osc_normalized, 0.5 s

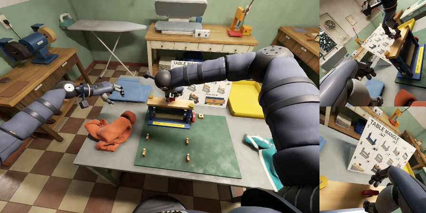R 597 -160 214, -1 0 -100, 72 -69 0, 41, tips 15 19 125, 24 75 125, 7 76 125, -10 40 66, -21 39 59. L 636 125 226, 18 -33 -93, -43 83 -37, 49, tips 15 -15 125, 24 -79 126, 6 -79 125, -10 -40 66, -21 -39 59. Base. Camera 128 -12 709, 64 -12 -76, -18 -98 0

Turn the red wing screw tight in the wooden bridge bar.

[-0.004, -0.004, -0.004, -0.007, 0.001, 0.587, 0.52, 0.001, 0.057, 0.001, 0.000, -0.057, 0.000, 0.001, -0.070, 0.000, 0.000, 0.000, 0.000, 0.000, 0.000, 0.000, 0.000, 0.000, 0.000, 0.000, 0.000, 0.000, -0.04, 0.000, 0.000, 0.000, 0.000, 0.000, 0.000, 0.000, 0.000, 0.000, 0.000, 0.000, 0.000, 0.000, 0.000, 0.000, 0.000, 0.000, 0.000]
